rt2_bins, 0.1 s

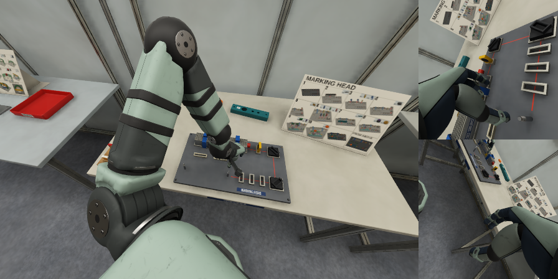R 322 -485 182, 0 0 -100, 57 82 0, 51, tips 12 8 104, 20 71 105, 5 71 105, -8 34 56. L 436 176 92, 0 1 -100, -99 11 0, 44, tips 13 -1 105, 13 -78 106, 6 -36 62, -8 -34 55. Base. Head 40 52. Camera 111 47 654, 47 40 -78, 64 -76 0

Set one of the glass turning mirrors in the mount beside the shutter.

0 128 128 128 128 128 128 93 128 128 128 128 128 128 128 128 128 128 128 128 120 147 127 128 128 154 116 128 128 128 128 128 128 128 128 128 128 128 128 128 128 128 128 128
